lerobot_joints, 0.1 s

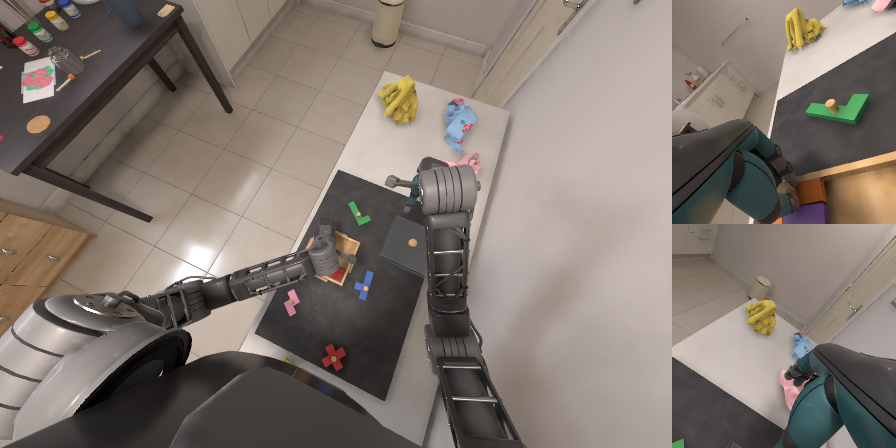R joints 27 2 -31 113 -3 -103 30, 527 -55 310, 0 0 -100, 100 0 0, 96, tips 15 -12 123, 21 106 124, 4 106 125, -13 107 122. L joints -4 21 -45 110 -28 -82 71, 392 137 47, 4 10 -99, -92 -38 -8, 6, tips 16 -34 124, 24 -55 125, 6 -55 126, -10 -43 58. Torso joints 449. Camera 207 21 824, 28 13 -95, 41 -91 0
{"right_j1.pos": 27.1, "right_j2.pos": 2.5, "right_j3.pos": -30.9, "right_j4.pos": 112.7, "right_j5.pos": -3.0, "right_j6.pos": -103.0, "right_j7.pos": 30.1, "right_grip.pos": 100, "right_thumb_x.pos": 14.9, "right_thumb_y.pos": -12.0, "right_thumb_z.pos": 123.1, "right_index_x.pos": 21.1, "right_index_y.pos": 105.6, "right_index_z.pos": 124.2, "right_middle_x.pos": 3.9, "right_middle_y.pos": 106.3, "right_middle_z.pos": 125.3, "right_ring_x.pos": -12.6, "right_ring_y.pos": 106.7, "right_ring_z.pos": 121.6, "left_j1.pos": -3.9, "left_j2.pos": 21.5, "left_j3.pos": -44.6, "left_j4.pos": 110.2, "left_j5.pos": -28.2, "left_j6.pos": -82.2, "left_j7.pos": 71.2, "left_grip.pos": 6, "left_thumb_x.pos": 16.0, "left_thumb_y.pos": -33.9, "left_thumb_z.pos": 124.3, "left_index_x.pos": 24.0, "left_index_y.pos": -55.0, "left_index_z.pos": 125.2, "left_middle_x.pos": 5.8, "left_middle_y.pos": -55.1, "left_middle_z.pos": 125.6, "left_ring_x.pos": -10.4, "left_ring_y.pos": -42.5, "left_ring_z.pos": 57.8, "t1.pos": 448.9}

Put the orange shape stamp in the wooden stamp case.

{"right_j1.pos": 27.1, "right_j2.pos": 2.5, "right_j3.pos": -30.9, "right_j4.pos": 112.7, "right_j5.pos": -3.0, "right_j6.pos": -103.0, "right_j7.pos": 30.1, "right_grip.pos": 100, "right_thumb_x.pos": 14.9, "right_thumb_y.pos": -12.0, "right_thumb_z.pos": 123.1, "right_index_x.pos": 21.1, "right_index_y.pos": 105.6, "right_index_z.pos": 124.2, "right_middle_x.pos": 3.9, "right_middle_y.pos": 106.3, "right_middle_z.pos": 125.3, "right_ring_x.pos": -12.6, "right_ring_y.pos": 106.7, "right_ring_z.pos": 121.6, "left_j1.pos": -3.8, "left_j2.pos": 22.1, "left_j3.pos": -44.5, "left_j4.pos": 110.3, "left_j5.pos": -27.6, "left_j6.pos": -81.3, "left_j7.pos": 70.7, "left_grip.pos": 0, "left_thumb_x.pos": 16.6, "left_thumb_y.pos": -38.6, "left_thumb_z.pos": 123.2, "left_index_x.pos": 22.8, "left_index_y.pos": -52.5, "left_index_z.pos": 124.6, "left_middle_x.pos": 5.7, "left_middle_y.pos": -51.6, "left_middle_z.pos": 124.2, "left_ring_x.pos": -10.4, "left_ring_y.pos": -41.6, "left_ring_z.pos": 58.8, "t1.pos": 448.8}
